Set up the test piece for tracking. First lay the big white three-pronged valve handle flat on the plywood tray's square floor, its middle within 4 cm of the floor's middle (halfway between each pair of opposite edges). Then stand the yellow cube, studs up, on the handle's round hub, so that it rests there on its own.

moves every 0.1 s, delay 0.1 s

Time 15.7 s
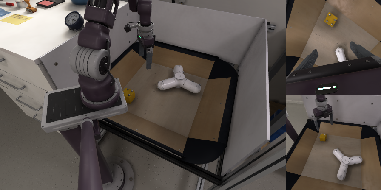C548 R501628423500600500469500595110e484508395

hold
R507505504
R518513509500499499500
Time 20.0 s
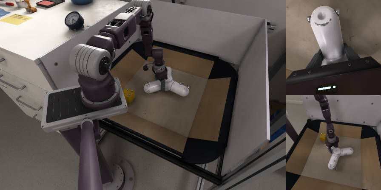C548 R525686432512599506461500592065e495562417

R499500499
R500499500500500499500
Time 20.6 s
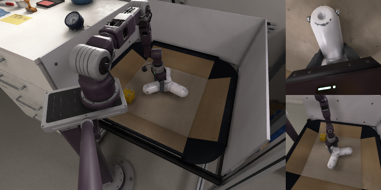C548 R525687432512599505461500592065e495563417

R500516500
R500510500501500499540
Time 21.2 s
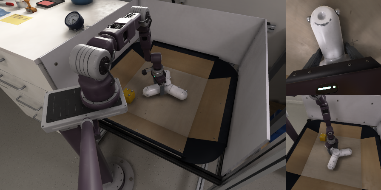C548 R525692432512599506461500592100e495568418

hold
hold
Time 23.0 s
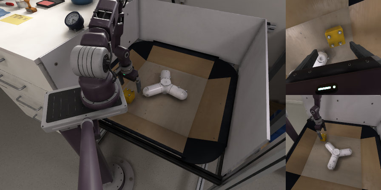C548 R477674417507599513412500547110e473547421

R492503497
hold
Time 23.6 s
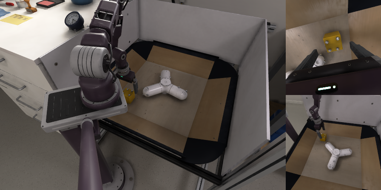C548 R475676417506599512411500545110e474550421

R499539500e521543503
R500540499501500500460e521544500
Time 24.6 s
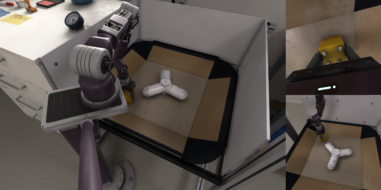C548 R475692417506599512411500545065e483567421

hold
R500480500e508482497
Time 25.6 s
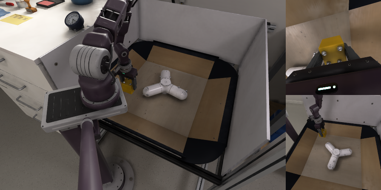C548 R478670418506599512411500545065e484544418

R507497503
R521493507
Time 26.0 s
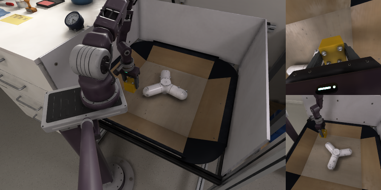C548 R485668420506599512411500545065e486541416

R553493518
R555495519
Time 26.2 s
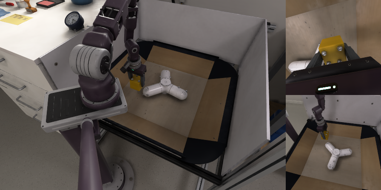C548 R495667424505599512411499545065e487539415

R554496518
R555497517
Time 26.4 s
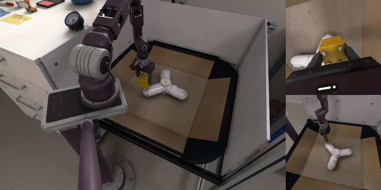C548 R506666427505599512411499545065e489540415

R557498518
R558500518
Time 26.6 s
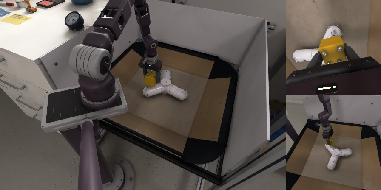C548 R517666431505599512411500545065e492542415

R553503517
R542507514
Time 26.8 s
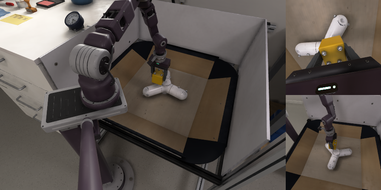C548 R528666434505599511411500545065e496547414

R526507509
R512504505
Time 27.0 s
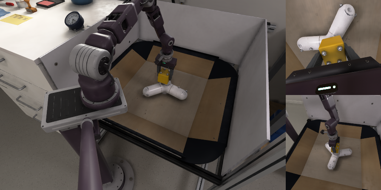C548 R534668436506599511411500545065e499551414

hold
hold
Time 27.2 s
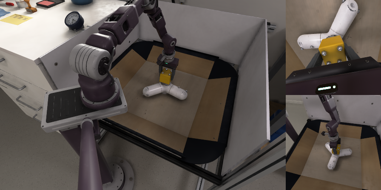C548 R535668437506599512411500545065e499551414

hold
hold
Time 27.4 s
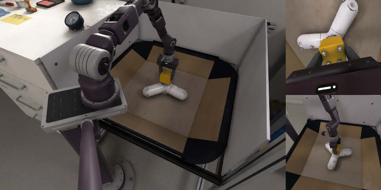C548 R535668437506599512411500545065e499551414

R500506500
R500512500
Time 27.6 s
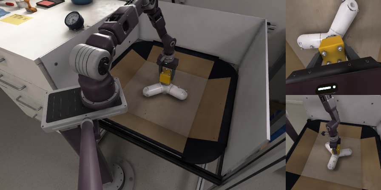C548 R535669437506599512411500545065e499552414

R500512500
R500508501501500500540
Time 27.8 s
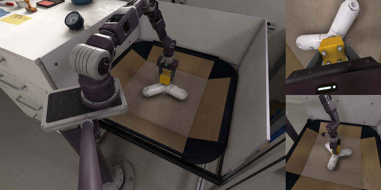C548 R535671437506599512411500545065e500554414

R500503501500500500540
R500502501500500500540
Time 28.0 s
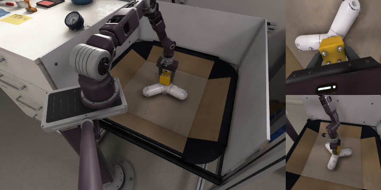C548 R535672437506599512411500545075e500555414

R500502500500500500535
R500500500
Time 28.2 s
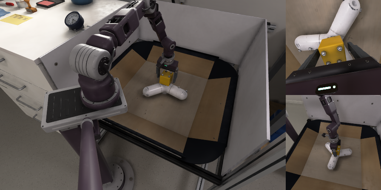C548 R535672437506599512411500545110e500555414

hold
hold
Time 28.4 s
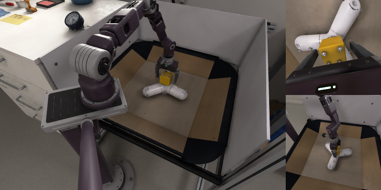C548 R535672437506599512411500545110e500555414

hold
R499487501
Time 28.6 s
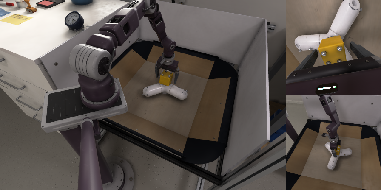C548 R535672437506599512411500545110e500555414

R499472502e491478500
R499457501
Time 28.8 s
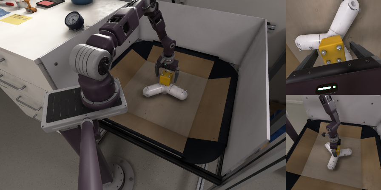C548 R535667437506599512411500545110e499551414

R499450499
R497446495
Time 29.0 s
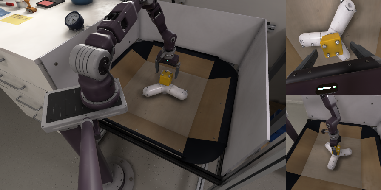C548 R535658437506599513411500545110e496543413

R495448491
R494457489
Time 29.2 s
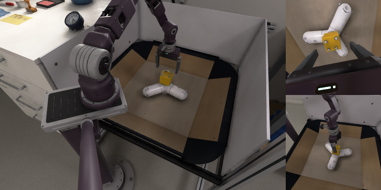C548 R534647436506599513411500545110e494534410

R493467489
R495482493
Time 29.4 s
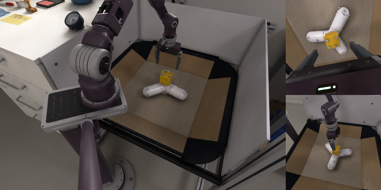C548 R532640434506599513411500545110e492527408

R498493497
hold
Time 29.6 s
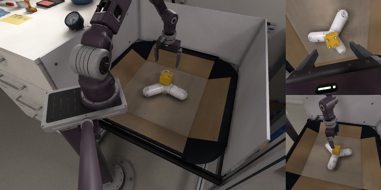C548 R532639433506599513411500545110e491526407

hold
hold
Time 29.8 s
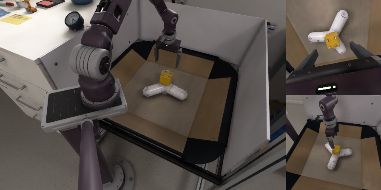C548 R532639433506599512411500545110e491526407

hold
hold
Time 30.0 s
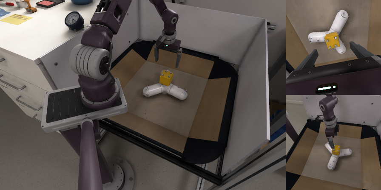C548 R532639433506599512411500545110e491526407

hold
hold
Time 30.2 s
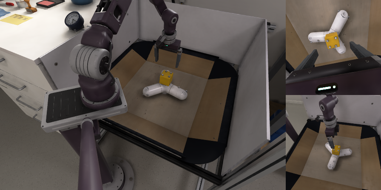C548 R532639433506599512411500545110e491526407

hold
hold
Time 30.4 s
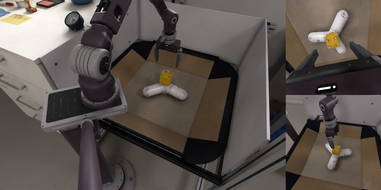C548 R532639433506599512411500545110e491526407

hold
hold
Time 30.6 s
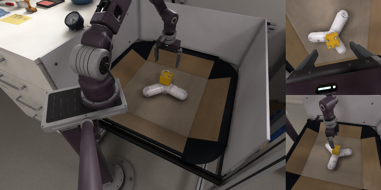C548 R532639433506599512411500545110e491526407

hold
hold
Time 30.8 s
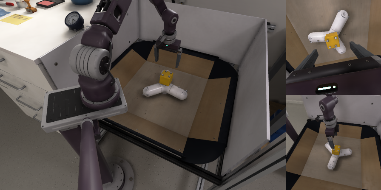C548 R532639433506599512411500545110e491526407

hold
